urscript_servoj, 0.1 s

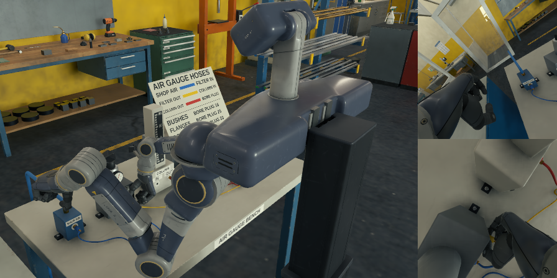R joints -1 61 -66 36 65 -71 128, 600 38 36, 9 76 -65, -7 -64 -76, 0, tips 14 36 105, 19 57 107, 7 45 63, -10 42 56, -22 42 51. L joints 17 29 16 121 12 -100 -17, 465 360 274, 25 5 -97, -95 -17 -26, 12, tips 17 -28 107, 18 -66 108, 7 -44 74, -10 -40 66, -21 -39 59. Torso joints 682. Base. Camera -361 689 850, 60 -68 -43, -75 -67 1
servoj([-0.0145, 1.0641, -1.1557, 0.6288, 1.1273, -1.2416, 2.2395]) # right
rq_move(254) # right
set_thumb([0.014, 0.036, 0.105]) # right
set_index([0.019, 0.057, 0.107]) # right
set_middle([0.007, 0.045, 0.063]) # right
set_ring([-0.010, 0.042, 0.056]) # right
set_little([-0.022, 0.042, 0.051]) # right
servoj([0.3047, 0.5026, 0.2743, 2.1094, 0.2030, -1.7454, -0.2997]) # left
rq_move(222) # left
set_thumb([0.017, -0.028, 0.107]) # left
set_index([0.018, -0.066, 0.108]) # left
set_middle([0.007, -0.044, 0.074]) # left
set_ring([-0.010, -0.040, 0.066]) # left
set_little([-0.021, -0.039, 0.059]) # left
set_torso([0.682])
set_base([0.000, 0.000, 0.0000])

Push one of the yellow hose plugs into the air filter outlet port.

servoj([-0.0423, 1.0860, -1.1380, 0.5574, 1.1423, -1.2299, 2.1950]) # right
rq_move(255) # right
set_thumb([0.020, 0.052, 0.096]) # right
set_index([0.022, 0.041, 0.097]) # right
set_middle([0.007, 0.045, 0.062]) # right
set_ring([-0.010, 0.043, 0.056]) # right
set_little([-0.021, 0.042, 0.051]) # right
servoj([0.3031, 0.5045, 0.2726, 2.1056, 0.2003, -1.7439, -0.2985]) # left
rq_move(223) # left
set_base([0.000, 0.000, 0.0001])
